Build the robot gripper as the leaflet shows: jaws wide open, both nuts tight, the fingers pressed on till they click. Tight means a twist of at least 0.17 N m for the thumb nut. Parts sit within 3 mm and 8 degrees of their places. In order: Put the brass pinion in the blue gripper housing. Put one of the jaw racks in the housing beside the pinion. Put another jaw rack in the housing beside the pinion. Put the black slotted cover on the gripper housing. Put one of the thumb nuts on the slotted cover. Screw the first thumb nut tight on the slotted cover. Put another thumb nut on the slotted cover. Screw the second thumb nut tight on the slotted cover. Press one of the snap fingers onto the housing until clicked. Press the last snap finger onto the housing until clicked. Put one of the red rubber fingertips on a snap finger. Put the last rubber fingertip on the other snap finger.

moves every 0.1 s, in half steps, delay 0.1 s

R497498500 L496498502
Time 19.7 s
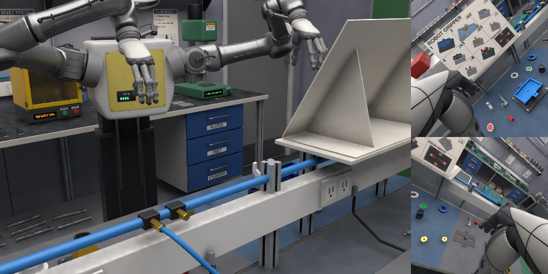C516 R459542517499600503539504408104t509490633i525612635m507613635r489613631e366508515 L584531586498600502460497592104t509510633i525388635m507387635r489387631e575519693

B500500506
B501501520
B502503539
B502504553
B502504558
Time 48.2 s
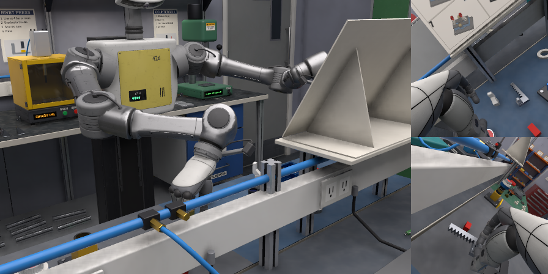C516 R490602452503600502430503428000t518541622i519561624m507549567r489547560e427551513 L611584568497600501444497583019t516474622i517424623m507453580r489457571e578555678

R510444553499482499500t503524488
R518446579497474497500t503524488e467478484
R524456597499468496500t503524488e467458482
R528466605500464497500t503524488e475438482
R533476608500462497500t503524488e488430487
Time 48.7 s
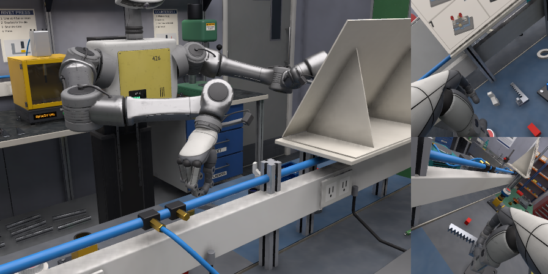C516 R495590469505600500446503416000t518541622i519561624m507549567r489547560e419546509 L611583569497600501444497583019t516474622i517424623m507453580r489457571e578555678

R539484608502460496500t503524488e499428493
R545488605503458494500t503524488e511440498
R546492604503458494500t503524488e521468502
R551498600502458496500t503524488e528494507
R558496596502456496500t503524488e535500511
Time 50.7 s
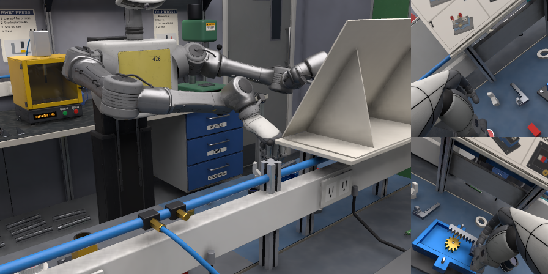C516 R548597535510599514555506416000t518541622i519561624m507549567r489547560e442540518 L611584568497600501444497583019t516474622i517424623m507453580r489457571e578555678

R497504500500502497500t503524488
R496510498502504496500t503524488
R496514498t503524488
R496512498t503524488
R497508497t503524487
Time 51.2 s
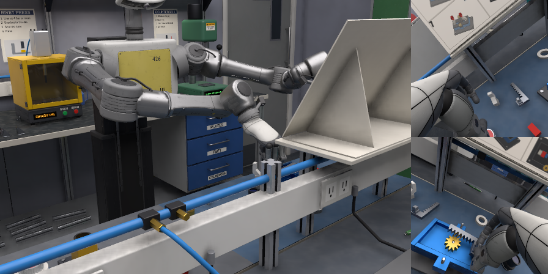C516 R548599535512598514553506416000t518541622i519561624m507549567r489547560e441542518 L611584569497600501444497583019t516474622i517424623m507453580r489457571e578555678

R497502494t503524487
R496498493t503524487
R496496493t503524488
R497498497496500504500t503524488
R499498499492500510500t503525487e524484511
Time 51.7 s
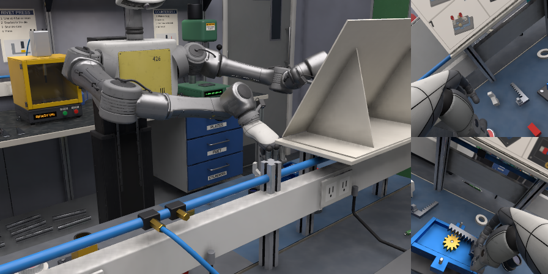C516 R548600533512598514553506416000t518541622i519561624m507549567r489547560e441543518 L611584569497600501444497583019t516474622i517424623m507453580r489457571e578555678

R501500501491500511500t503525487e526482514
R501502501492502510500t503525488
R500504503493500507500t503525487
R499504501494500505500t503525487
R499504501t503525487
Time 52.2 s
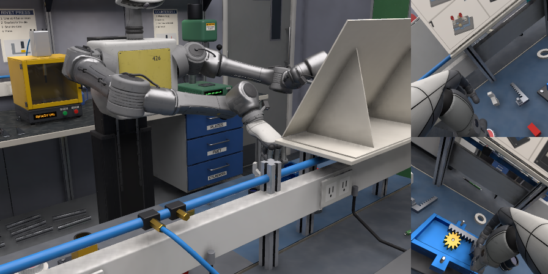C516 R548601534504600507553504415000t518541622i519561624m507549567r489547560e446540520 L611584569497600501444497583019t516474622i517424623m507453580r489457571e578555678

R497504500t503525488i504478487
R497502500500500500500t503525488
Rt503525488
Rt503525487i504478486
Rt503525487
R497500500t502519491i503483490 Lt500499500i500502500
Rt501507497i501494497
R497498500t500499500i500500501 Lt500493499i501507498m500500498r500500498
Ri500501500 Lt500498500i500502500m500500501r501500500
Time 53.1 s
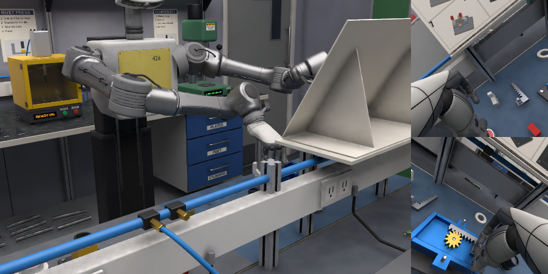C516 R548602534503600506553504415000t518540622i519561624m507549567r489547560e447541521 L611584569497600501444497583018t516474622i517426623m507453580r489457571e578555678

Ri500501500 Lt500495499i501505499m500500499r500500499
Rt500500499i500501500 Lt500501500i500498501m500500501r500500501
R496494501t500498500i500503500
R497480503t499493500i499508500m500499504r500499503
R494462500500498500500t498490500i498511499m500498507r500497506 L496500498t500501501
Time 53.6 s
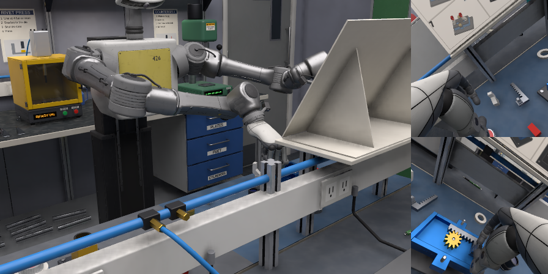C516 R548602534503600506552504415003t517537622i519564624m507549567r489547560e447540521 L611584569497600501444497583014t516470622i518428623m507453580r489457571e578555678

R477452483500490500500t498489500i498511499m500498508r500497507 L488512487
R455452463499482501500t499493500m500499508r500498507e445464464 L479530471
R430462442499474501500r500499505e419468452 L465548453
R420474433500466503500m500501504e397474450 L462558443
R413482428501464501500r500500502e387482454 L460558444
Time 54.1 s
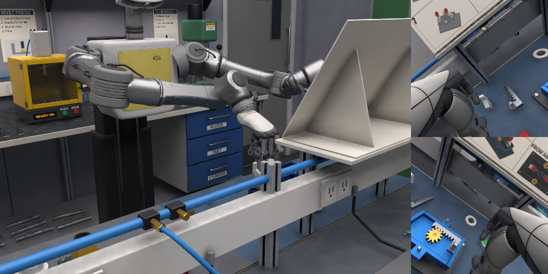C516 R539591525501600505564503423019t516526622i517576623m507547579r489543570e436533514 L607591561497600501444497583015t516471622i518427623m507453580r489457571e577559673

R414484427500464500500e389482461 L464552452
R414482427500464500500e388478469 L472540463
R413486428499464501500e391478478 L479530474
R414486427499464501500e399472487 L488512484
R413490428500464500500
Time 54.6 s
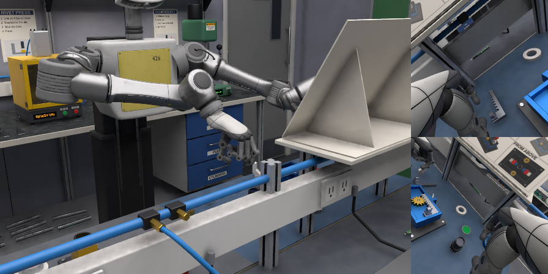C516 R517588507498600504585503448020t516526622i517576623m507547580r489543571e407527505 L600603551497600502444497583015t516471622i518427623m507453580r489457571e573567663

R414488427500464500500
R414488427500464500500
R415490428499464501500
R415490428499464501500
R417490430499464501500
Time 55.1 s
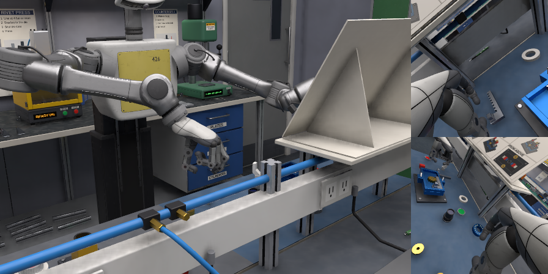C516 R496586488497600502598503478020t516526622i517576623m507547580r489543571e384520504 L600603550498600501444497583015t516471622i518427623m507453580r489457571e573568662

R420492433499466501500
R426494440500468500500e479502503
R437496449500472500500
R452494460499478501500
R464496473500484503500
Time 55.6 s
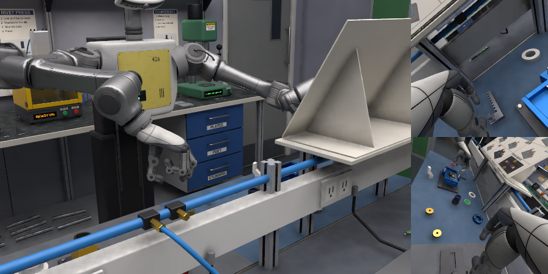C516 R478584473498600500600502506020t516526622i517576623m507547580r489543571e373519506 L600603550498600501444497583015t516471622i518427623m507453580r489457571e573569662

R479498486
hold
hold
hold
hold
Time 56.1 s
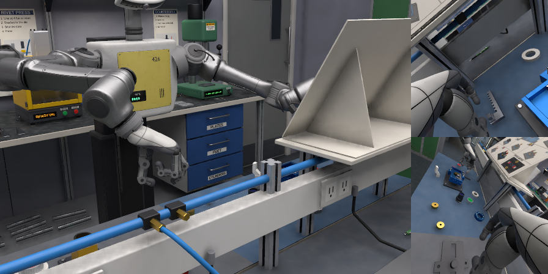C516 R474584470497600500599503511020t516526622i517576623m507547580r489543571e373520506 L600603550498600501444497583015t516471622i518427623m507453580r489457571e573568662

R500498503 L500498503
R503498503
hold
L500500503
hold
L500498503
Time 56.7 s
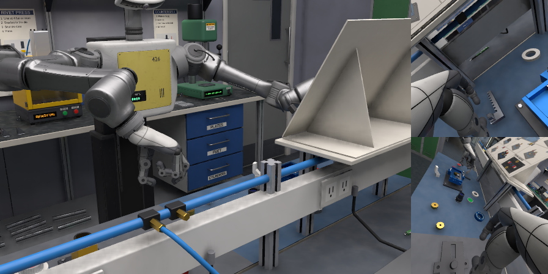C516 R474584470497600500599503511020t516526622i517576623m507547580r489543571e373520506 L600603551498600501444497583015t516471622i518427623m507453580r489457571e573568662

L500500503
L499514501
L499530501
L499538501
L499536501
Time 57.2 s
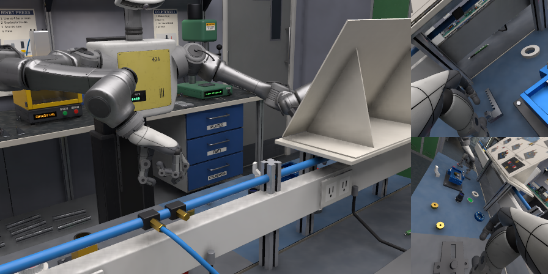C516 R474584470497600500599503511020t516526622i517576623m507547580r489543571e373520506 L600607551498600502444497583015t516471622i518427623m507453580r489457571e572570663

L497530503
L497520503
L499510501
hold
hold
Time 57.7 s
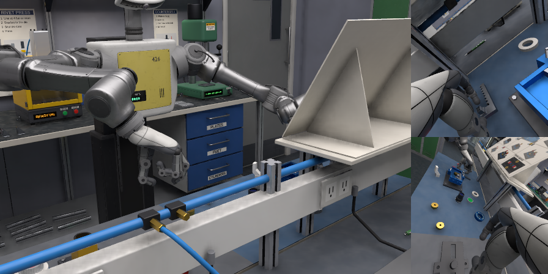C516 R474584470497600500599503511020t516526622i517576623m507547580r489543571e373520506 L600613550498600502444497583015t516471622i518427623m507453580r489457571e571574663

hold
Lt501496500i500503500
L500500503t501495500i500505500
Lt501495500
Lt501495500i501505500
L499498501t501495500i501505500
Lt501495500
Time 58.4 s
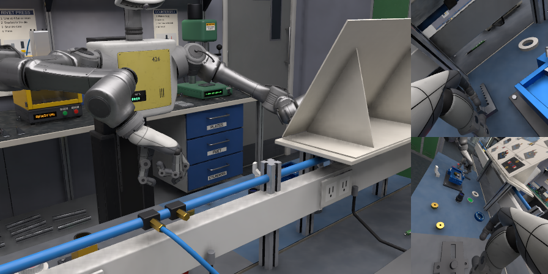C516 R474584470497600500599503511020t516526622i517576623m507547580r489543571e373520506 L600614551498600501444497583007t517466622i518432624m507453580r489457571e571574663

Lt501495500i500505500
Lt501495500i500505500
Lt501495500i499500500
Lt501495498i501505498
L499496501t501486493i503514492m500500497r500500497
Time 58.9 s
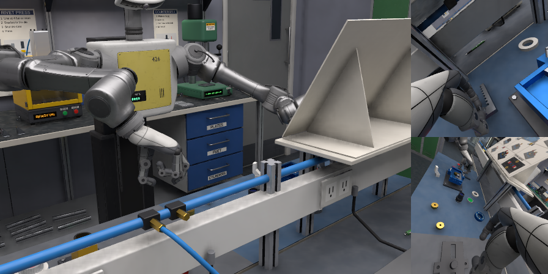C516 R474584470497600500599503511020t516526622i517576623m507547580r489543571e373520506 L600613550498600501444497583000t518459623i518436624m507453580r489457571e571574663

L499492501t502479489i505522486
L499484501t503477488i505523485m500500496r500500497
L500478503t502477489m500500497r500500497
L500470503t503477489m500500497r500500497
L499464501t503477488m500500497r500500497
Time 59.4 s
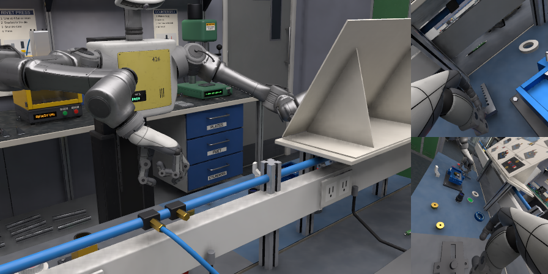C516 R474584470497600500599503511020t516526622i517576623m507547580r489543571e373520506 L600611551497600502444497583000t518458622i519438623m507453575r489457567e571573663

L499462501t502477488m500500497r500499497
L499466501t502477488m500500497r500499497
L500472503t502477489m500500497r500499497
L499476501t502477489m500500497r500499497
L499484501t502477489m500499497
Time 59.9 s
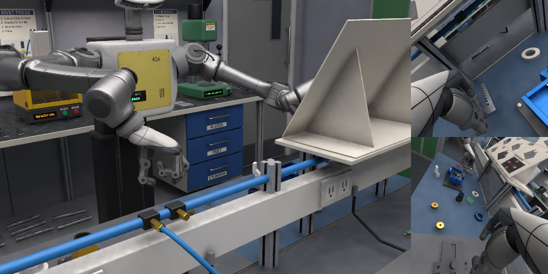C516 R474584470497600500599503511020t516526622i517576623m507547580r489543571e373520506 L600603551498600502444497583000t518458622i519438623m507453571r489455562e573569662

Lt502477488r500499499
Lt502477488r500498499
Lt502477488m500499499
L497496503500502500500t502477489
L491484502499512499500t502477489
L484472501496524498500t502477489e508478506
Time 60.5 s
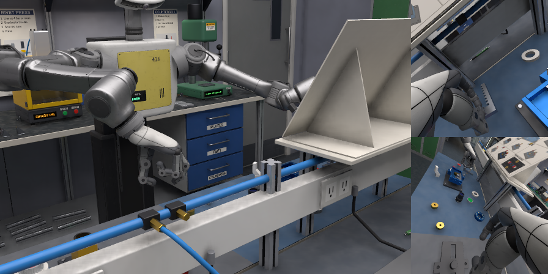C516 R475584470497600500599503511020t516526622i517576623m507547580r489543571e373520506 L599602550498600502445497584000t518458622i519438623m507451568r489453560e573568662

L476468498496538498500t502477488
L469472499496550498500t502477488
L463476498494556500500t502477488
L463478498496556501500t502477489
L466484498494556503500t502477489
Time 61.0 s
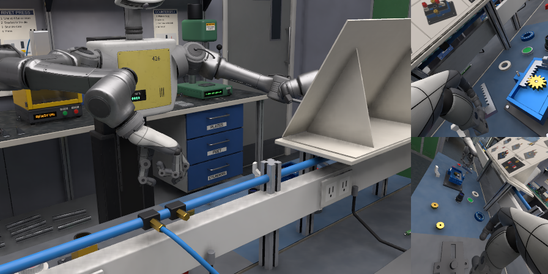C516 R474584470497600500599503511020t516526622i517576623m507547580r489543571e373520506 L590595548499600499481501598000t518458622i519438623m507451567r489453560e575563666

L466486498494558503500t502477489
L463490498494558503500t502477488
L463490498494556503500t502477488
L465490497496556504500t502477488
L465492497496558504500t502477489
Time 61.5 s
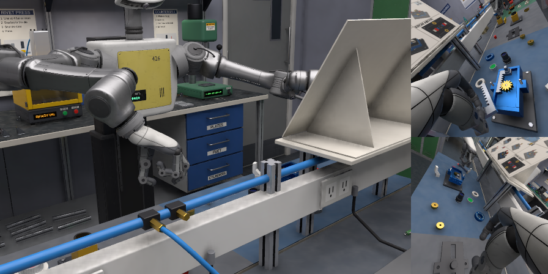C516 R475584470497600500599503511020t516526622i517576623m507547580r489543571e373520506 L579593546497600495531505595000t518458622i519438623m507451567r489453560e577558665

L463498496496556504500t502477489
L466500496496554504500t502477489
L472504499498548504500t502477488
L476506500498540504500t502477488
L480512499500528503500t502477488
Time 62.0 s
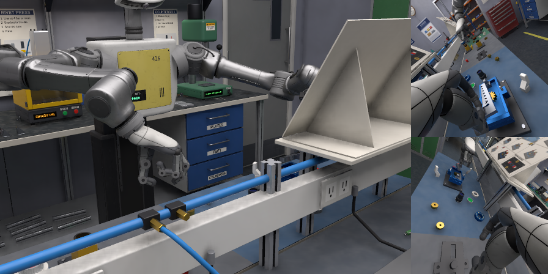C516 R475584470497600500599503511020t516526622i517576623m507547580r489543571e373520506 L568593545492600495570509571000t518458622i519438623m507451567r489453560e576558656

L486512499500518503500t502477489
L493508501501510501500t502477489
L497502503t502477489
Lt502477488
Lt502477488
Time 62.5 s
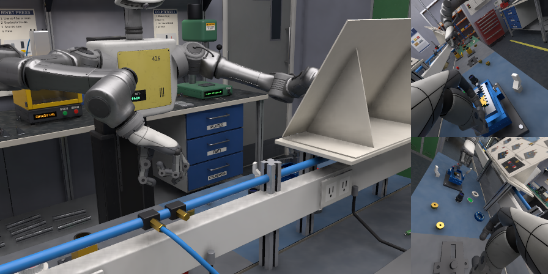C516 R474584470497600500599503511020t516526622i517576623m507547580r489543571e373520506 L565596545490599496578510562000t518458622i519438623m507451567r489453560e575559651

Lt502477488
L500504503500498500500t502477489
L500512503t502477489
L500514503499498501500t502477489
L500512503t502477488
L500506506t502477488
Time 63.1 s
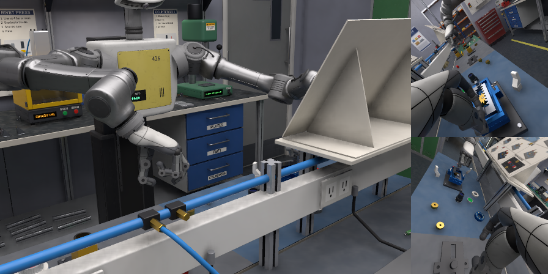C516 R474584470497600500599503511020t516526622i517576623m507547580r489543571e373520506 L565598545490599495577511563000t518458622i519438623m507451567r489453560e574560652

L500502508t502477488
L498498510t502477489
L498498510t502477489
L500498506504500496500t502477489
L497500503508500490500t502477489i505523486
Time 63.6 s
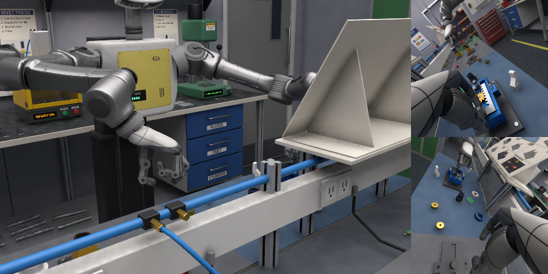C516 R474584470497600500599503511020t516526622i517576623m507547580r489543571e373520506 L565599546490599495577511563000t518458622i519438623m507451567r489453560e574561653

L497502500509500489500t502477489
L497502500508500490500t502477489
L497502500506500492500t502477489
L497502500505500493500t501477489
L497504500t501477489
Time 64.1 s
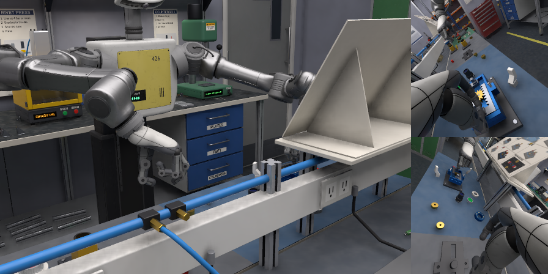C516 R474584470497600500599503511020t516526622i517576623m507547580r489543571e373520506 L564601546498600502577500563000t518458622i519438623m507451567r489453560e574559651

L499504501t501477489
Lt501477488
Lt501477488
Lt501477489
Lt501477489
R499500501 Lt501482492i504518490
R499516501499506499500 Lt500494498i501507497
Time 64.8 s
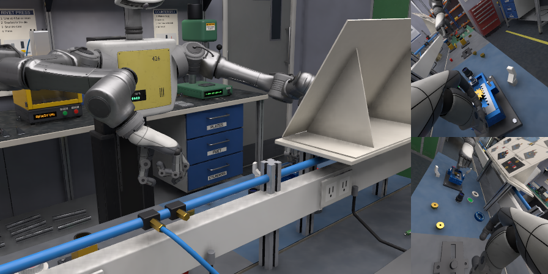C516 R474584470497600500599503511020t516526622i517576623m507547580r489543571e373520506 L564602546499600503577499563000t518458622i519438623m507451567r489453560e574559650

R500536503499512499500 Lt500501500i500499500
R499556501500520500500
R499568501500524500500 Lt500501500i500499500
R499568501500524500500 L500496503
R500560503497520500500e504518499 L499494501t500503500i500498500
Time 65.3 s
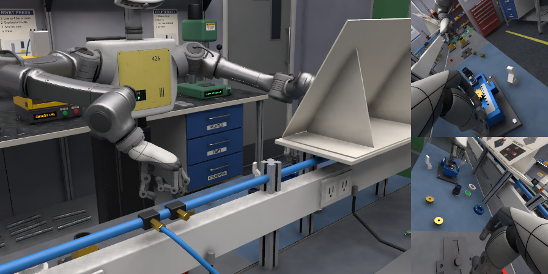C516 R474595469497600501600503498020t516526622i517576623m507547580r489543571e372524506 L564602546499600503577499563000t518460622i519436624m507451567r489453560e574559650

R498548504497516500500e509510498 L499480501t499508499i499493499m500501504r500502503
R498534504499512499500e509512498 L500462506500498500500t499510499i499491499m500502507r500503507
R498518504 L504446526500490500500t499507500i499495500m500502508r500503507e513472523
Re506508497 L511438547500478500500m500501508r500502507e520466555
L518438573499466499500t500500501r500501505
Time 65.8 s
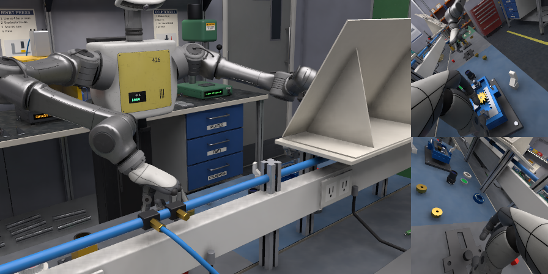C516 R474607469497600501599503485020t516526622i517576623m507547580r489543571e372526506 L565595547499600503576499565012t517469621i518428623m507453574r489456566e576556652

L521450592500458500500i500501500m499499504
L525454599500452500500
L527458600500452500500
L527460600500452500500m500500501
L524462600501452501500
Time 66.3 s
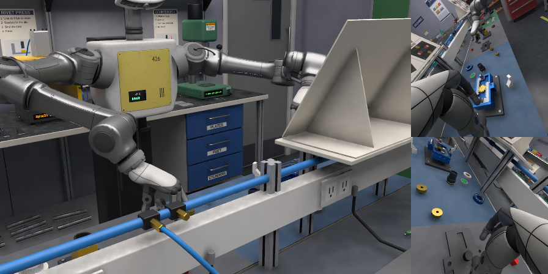C516 R474607469497600501599503485020t516526622i517576623m507547580r489543571e372526506 L573582568500600502547498588012t516469622i518429623m506453580r489457571e579547682

L522464602501450501500
L525464602500450500500
L525464602501452499500
L524464600503454500500
L521468589501458501500
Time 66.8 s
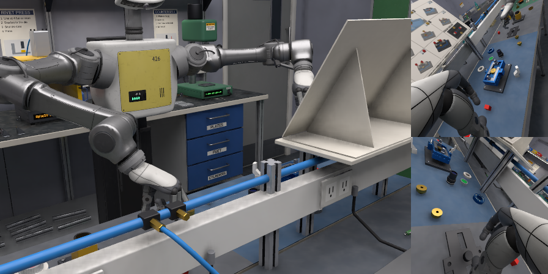C516 R475607469497600501599503485020t516526622i517576623m507547580r489543571e372527506 L582573594499600502504498600012t516469622i518429623m507453580r489457571e572528713

L518472576500462500500
L512478557501472499500
R497500500500502500500 L508482541501480499500
L504490526
L502496511500496500500
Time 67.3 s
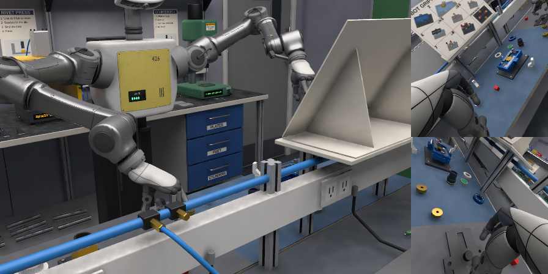C516 R474607469497600501599503485020t516526622i517576623m507547580r489543571e372527506 L588566612499600502475498597012t516469622i518429623m507453580r489457571e556493725

hold
hold
hold
R499498501
L494498503
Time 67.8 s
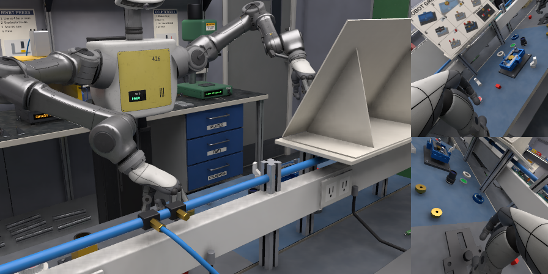C516 R474607469497600501599503485020t516526622i517576623m507547580r489543571e372527506 L589566614499600502473498596012t516469622i518429623m507453580r489457571e554490725

hold
hold
hold
R497514503
R496530504
R494542505
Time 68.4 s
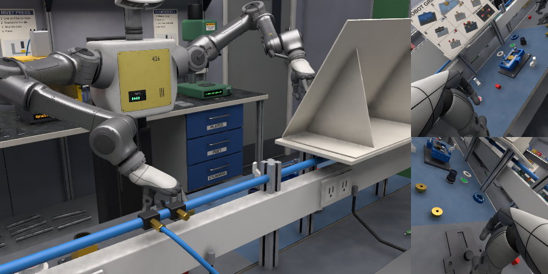C516 R474609469497600501599503485020t516526622i517576623m507547580r489543571e372527506 L588566614499600502473498596012t516469622i518429623m507453580r489457571e554490725

R497540503 L497498503
R497534503
R499522501
R497512503
hold
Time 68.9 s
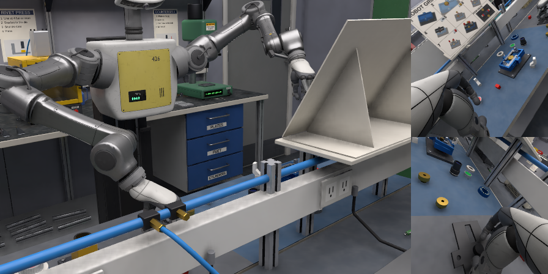C516 R474617470497600501599503485020t516526622i517576623m507547580r489543571e373532506 L588566614499600502473498596012t516469622i518429623m507453580r489457571e554490725

R499498501
hold
Rt500502500i500499500
R497500500t501505500i501496500
R494500500
Rt501505500i501496500
Rt501505500i500496500
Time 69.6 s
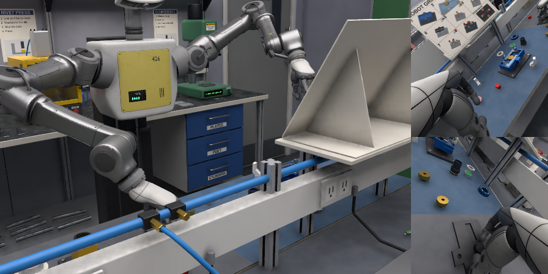C516 R474618470497600501599503484014t516530622i518573623m507547580r489543571e373533506 L588566614499600502473498596012t516469622i518429623m507453580r489457571e554490725

Rt501505500i500496500
Rt501505500i500496500
Rt501505500i500496500
Rt500504499i500497499
Rt501512495i502489495m500500497r500500497
Rt501513495i502488494
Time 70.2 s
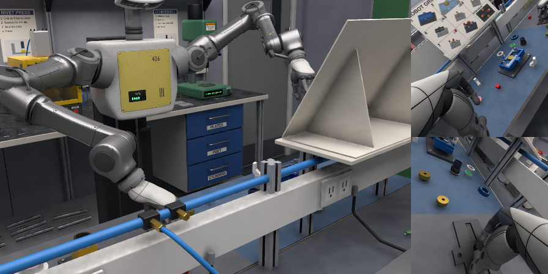C516 R473618470497600501599503485006t517536622i518568623m507547580r489543571e373533506 L588566614499600502473498596012t516469622i518429623m507453580r489457571e554490725

R500496500t501509496i502491496m500500496r500500497
R499490501t501510497i502490497m500500497r500500497
R499484501t501510497m500500497r500500497
R499478501t500510497m500500497r500500497
R500472503t500510497i501490496m500500497r500501497
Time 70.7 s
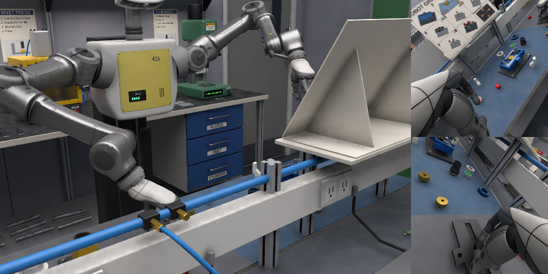C516 R473616469497600501599503485004t517537622i519567623m507548574r489543566e373532506 L588566614499600502473498596012t516469622i518429623m507453580r489457571e554490725

R500466503t501512496i502489495m500500497r500501497
R499464501t501514495i502486493m500500497r500501497
R499466501t502516494i503484492m500500497r500501497
R499470501t502519493i503482491m500500497
R497478503t502521491i504480489m500501498r500501499
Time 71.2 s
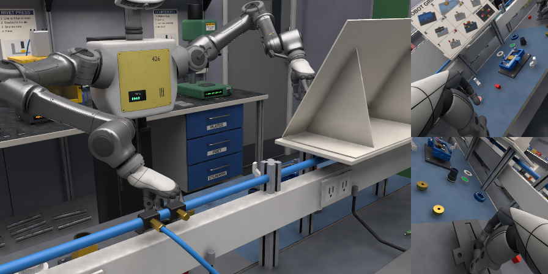C516 R474608469497600501599503485004t518537622i519567623m507548570r489545561e371528506 L588566614499600502473498596012t516469622i518429623m507453580r489457571e554490725

R499486501t502523490i504478488r500502499
Rt502523490m500501499
Rt502523490
Rt502523490
R500494503t502523490
R512478513t502523490e511486498
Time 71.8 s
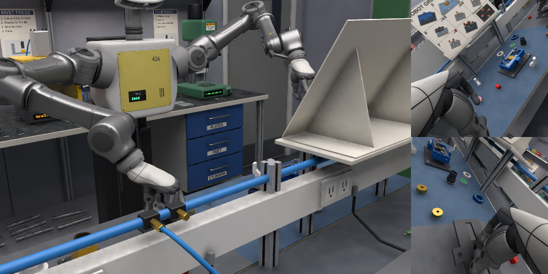C516 R474606469497600501599503485004t518538622i518567623m507549568r489547560e371527506 L588566614499600502473498596012t516469622i518429623m507453580r489457571e554490725

R527462527t502523490
R552454548t502523490
R569460564t502523490
R583466573t502523490
R587472578500502500500t502523490e564498490
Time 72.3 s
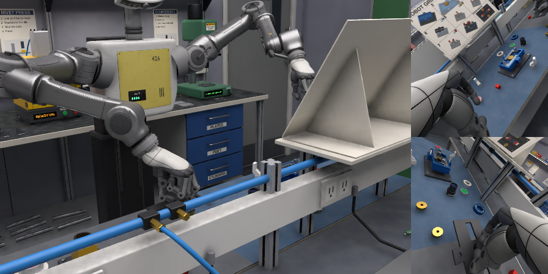C516 R483599478497600501599503485004t518538622i518567623m507549568r489547560e375524505 L588566614499600502473498596012t516469622i518429623m507453580r489457571e554490725

R587478578t502523490e571500492
R589480576t502523490
R586484576500500500500t502523490
R587482578t502523490 L497496503500500500500
R586488576t502523490
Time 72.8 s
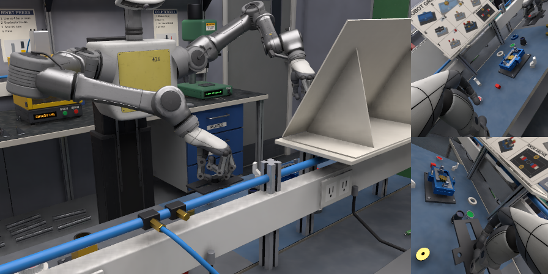C516 R506593497496600501599504483004t518538622i518567623m507549568r489547560e393524504 L588566614499600502473498596012t516469622i518429623m507453580r489457571e554490725

R587490578499502499500t502523490e592508508
R587492578t502523490
R586494579t502523490
R586494576t502523490
R587496578500502500500t502523489
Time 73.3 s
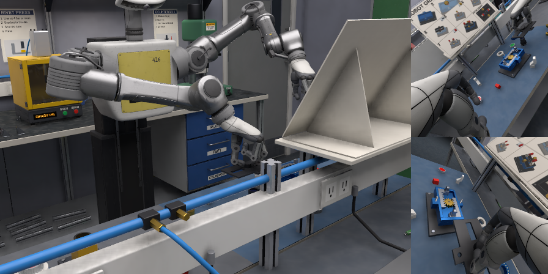C516 R529592517496600501598504482004t518538622i518567623m507549568r489547560e416527506 L588566614498600502473498596012t516469622i518429623m507453580r489457571e553490725

R584498577t502523489e600508536
R581502577t502523490e594510541
R572506567t502523490e583514541
R561510555t502523490e570518539
R544514539t502523490e552518531
